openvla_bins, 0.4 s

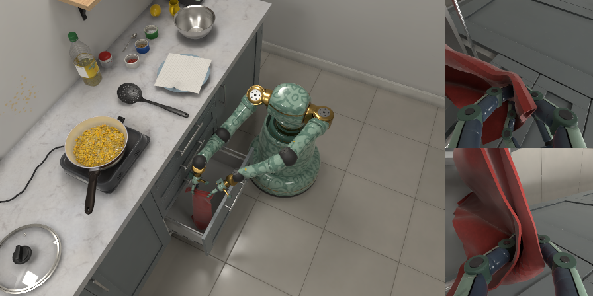R -136 215 1781, -17 88 45, -42 35 -84, 0, tips 0 0 97, 0 7 99. L -64 231 1758, -80 59 13, -24 -12 -96, 0, tips 0 3 97, 0 -6 97. Camera 2193, -3 -54 -84

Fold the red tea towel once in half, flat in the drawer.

128 128 128 128 128 128 0 128 128 128 128 128 128 128 128 128 128 128 128 1 128 128 128 128 128 128
